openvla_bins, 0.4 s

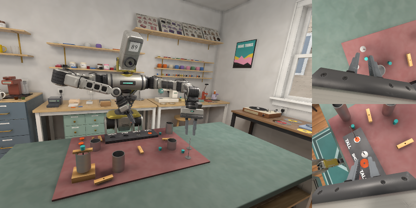R -145 106 904, 44 86 26, 13 23 -96, 24. L 174 145 730, -10 99 -13, -99 -8 11, 26. Base. Camera 1269, 6 -97 -22

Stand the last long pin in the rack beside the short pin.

137 130 131 128 128 128 47 128 128 128 128 128 128 59 128 128 128
